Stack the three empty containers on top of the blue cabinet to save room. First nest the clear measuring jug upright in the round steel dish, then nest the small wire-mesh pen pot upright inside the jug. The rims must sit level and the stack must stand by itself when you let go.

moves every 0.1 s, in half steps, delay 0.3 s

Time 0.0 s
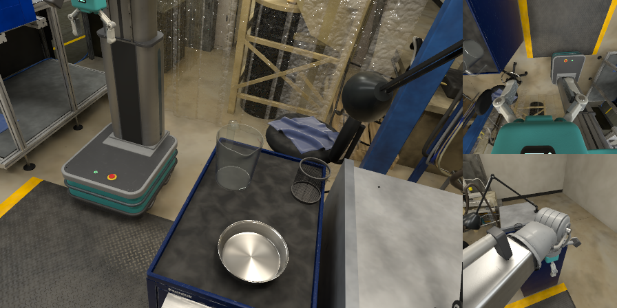C540 R433570421500600500404500527070e424521445

hold
R500504500
R500514500e500514500
R500526500e500528500
R500540500e500536500
R500552500e500544500
R500558500e500544500
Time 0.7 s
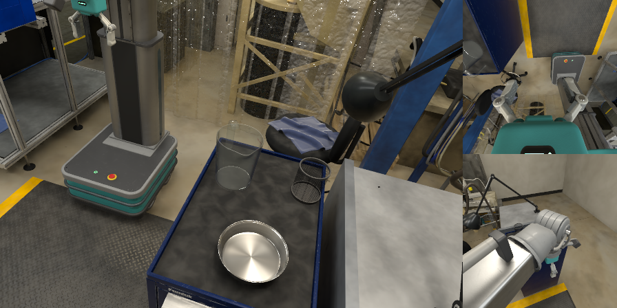C540 R433573421500600500404500527070e424524445

R500556500e500544500
R500558500e500544500
R500556500e500544500
R500556500e500542500
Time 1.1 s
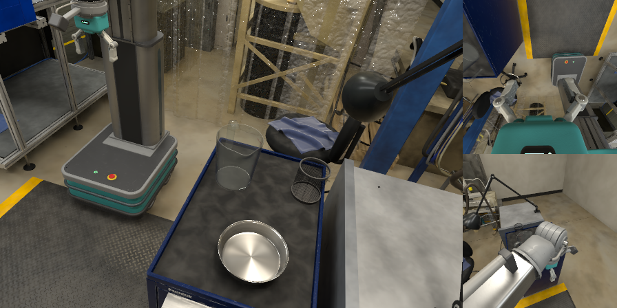C540 R433583421500600500404500527070e424534445

R500554500e500542500
R500556500e500544500
R500556500e500544500
R500554500e500544500
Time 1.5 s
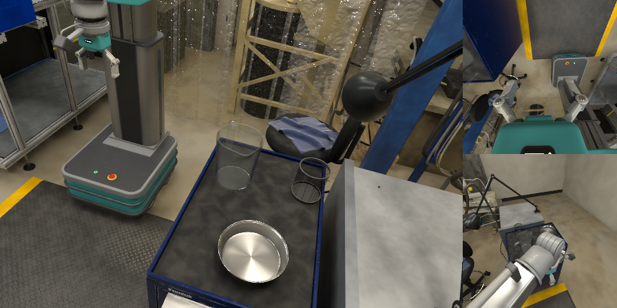C540 R433593421500600500404500527070e424544445

R502546501e500544500
R502532501e500534500
R499514502e500514500
hold
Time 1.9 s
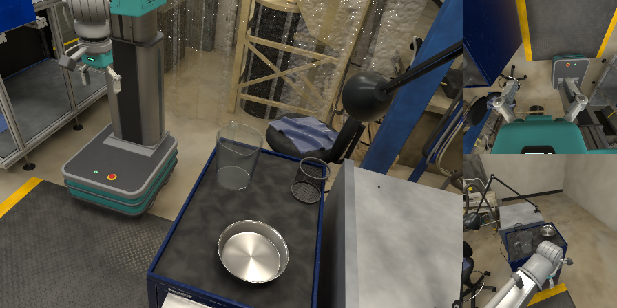C540 R433603421500600500404500527070e424554445

hold
hold
hold
R517500484499502497465
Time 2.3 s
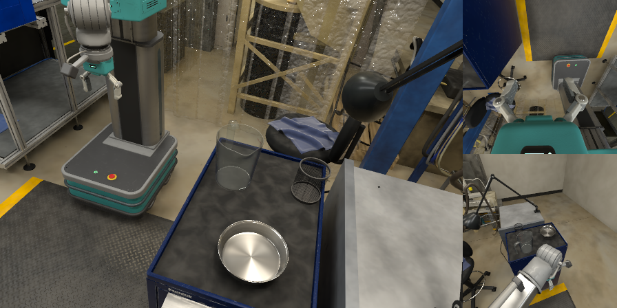C540 R433605421500600500404500527070e424556445

R536500468
R553500455499504494500
R564498445498506492500
R573498439496506491500
R578498433496506491500
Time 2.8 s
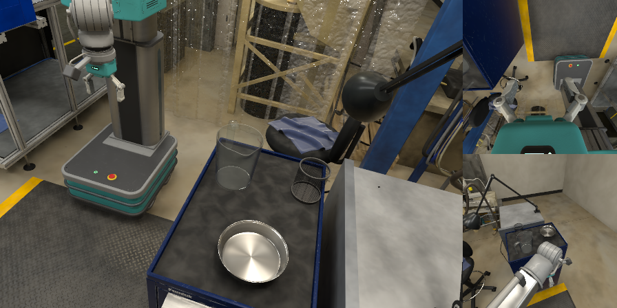C540 R438605417502600499404502528065e429556439

R578500433496506491500
R576498434496506491500
R576498437496506491500
R577496435497506489500
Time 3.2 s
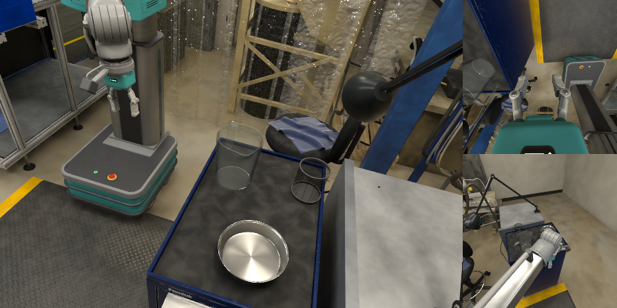C540 R454605403508600497406509532035e442556425

R577496435497506489500
R576496434496506491500
R577496435495506490500
R577496435495506490500
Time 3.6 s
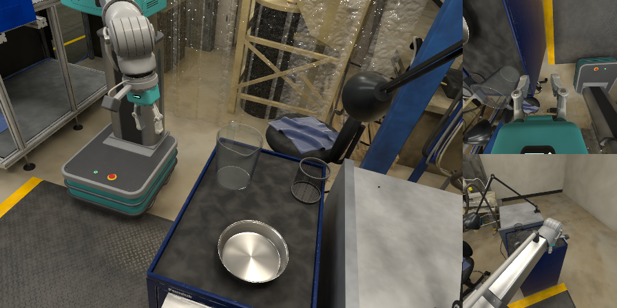C540 R471604388515599494408516536035e455556412

R576496434495506492500
R577496435495506492500
R575496438496506491500
R569494441496506491500
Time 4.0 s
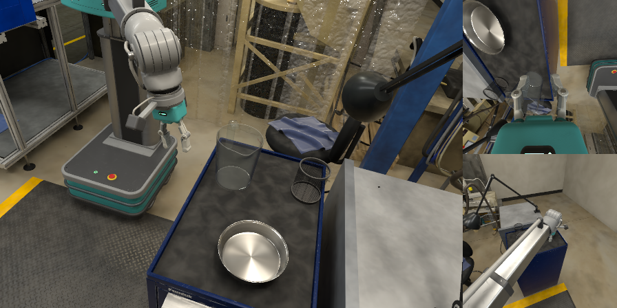C540 R488603373522597490411524540035e468556399

R558496447495506492500
R549496458497504493500
R538496469496504495500
R528496477498502496500
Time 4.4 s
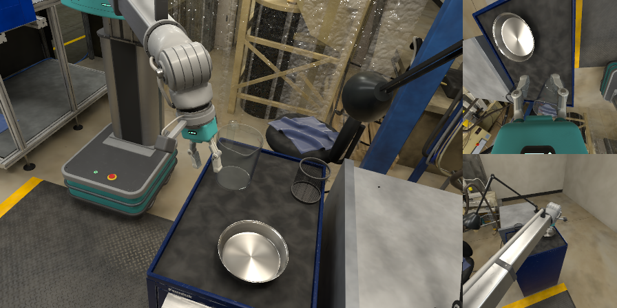C540 R504603360527595487415530543035e480556387

R518496485
R510498492
R504498498498502499500
hold
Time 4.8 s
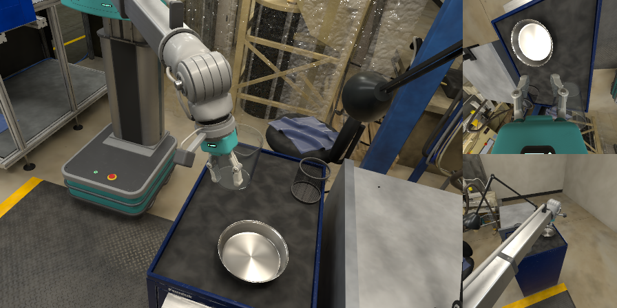C540 R512602353530594484417534544035e485556382

R500500500500500500500
hold
hold
hold
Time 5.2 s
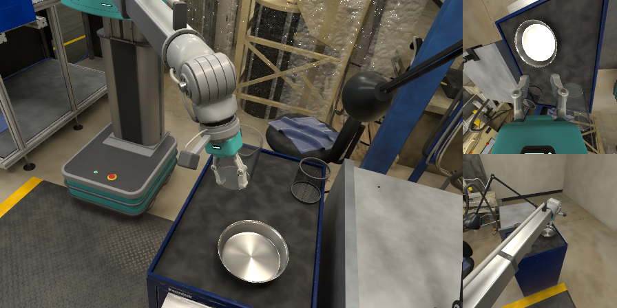C540 R513602353530594484417534545035e486556382

R500504500
R500514500e497514501
R500526500e497528501
R500540500e500536500
R500552500e503544499
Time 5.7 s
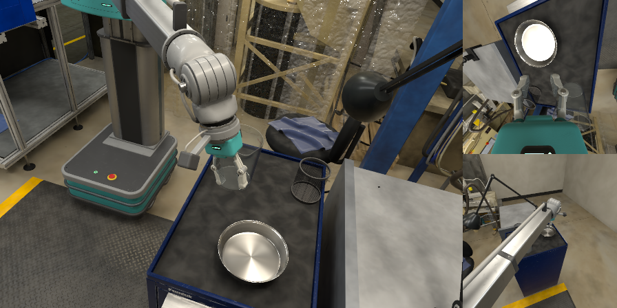C540 R513603353530594484417534545035e486557382

R500558500e504544498
R500556500e503544499
R499556502e500544500
R499556502e500544500
